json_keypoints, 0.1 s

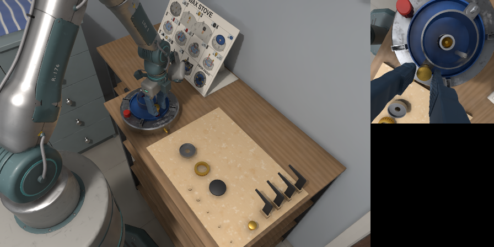R 495 122 96, 0 -1 -100, 98 17 0, 31. Camera 70 -460 893, 43 45 -78, 72 -69 -1
{"arm": {"points": [495.1, 123.2, 215.9, 470.2, 117.9, 96.0, 520.1, 126.7, 95.9]}}

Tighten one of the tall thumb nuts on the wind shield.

{"arm": {"points": [493.8, 122.4, 216.0, 468.9, 117.7, 96.0, 518.7, 126.5, 96.0]}}
